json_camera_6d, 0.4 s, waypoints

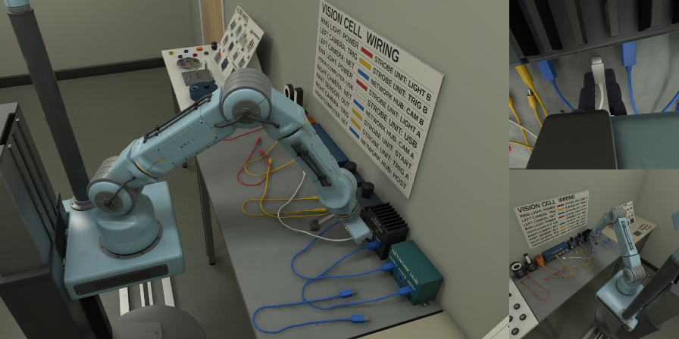R 275 171 1123, 40 65 64, 29 57 -77, 15. Base. Camera 863, -1 -80 -61
{"arm": {"position": [0.275, 0.171, 1.123], "rotation": [0.868, -0.495, -0.041, 0.291, 0.573, -0.766], "gripper": 0.015}, "base": [0.000, 0.000, 0.000]}

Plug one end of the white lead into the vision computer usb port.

{"arm": {"position": [0.278, 0.170, 1.124], "rotation": [0.868, -0.494, -0.040, 0.292, 0.574, -0.765], "gripper": 0.000}, "base": [0.000, 0.000, 0.000]}
